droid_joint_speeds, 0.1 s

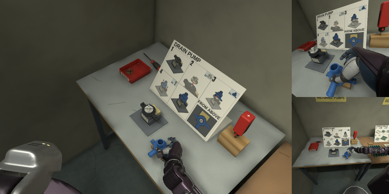R joints 44 50 -69 127 11 -52 122, 475 -34 92, 23 76 -61, 96 -29 -1, 36, tips 13 6 104, 13 72 105, 5 36 63, -9 34 55, -18 33 50. Torso joints 679. Base. Camera 85 -197 891, 54 35 -77, 54 -84 0

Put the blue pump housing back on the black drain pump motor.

[0.02, -0.07, -0.08, -0.06, -0.08, 0.00, 0.06, 0.55, 0.000, 0.000, 0.000, 0.000, 0.000, 0.000, 0.000, 0.000, 0.000, 0.000, 0.000, 0.000, 0.000, 0.000, 0.000, 0.000, 0.000, 0.000, 0.00]
